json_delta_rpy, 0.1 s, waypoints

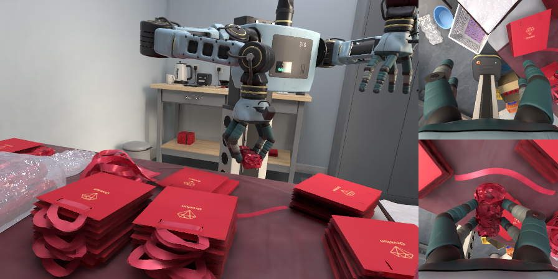R 387 -371 866, 0 1 -100, -20 -98 -1, 36, tips 19 -24 130, 19 29 131, -19 27 131, -19 -25 131. L 475 -14 1038, 0 0 -100, 0 -100 0, 112, tips 19 66 131, 19 -66 131, -19 -66 131, -19 66 131. Camera 893 -769 1057, -84 48 -25, 48 87 6

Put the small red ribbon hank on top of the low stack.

{"right": {"position": {"x": 13.0, "y": -32.0, "z": -1.5}, "rotation": {"roll": -0.3, "pitch": -0.2, "yaw": -0.2}, "grip": 0.19, "thumb": {"thumb_x": 0.0, "thumb_y": 11.1, "thumb_z": -3.1}, "index": {"index_x": 0.0, "index_y": -18.4, "index_z": -4.9}, "middle": {"middle_x": 0.0, "middle_y": -18.1, "middle_z": -5.3}, "ring": {"ring_x": 0.0, "ring_y": 17.8, "ring_z": -5.5}}, "left": {"position": {"x": -0.5, "y": 0.2, "z": -0.2}}}
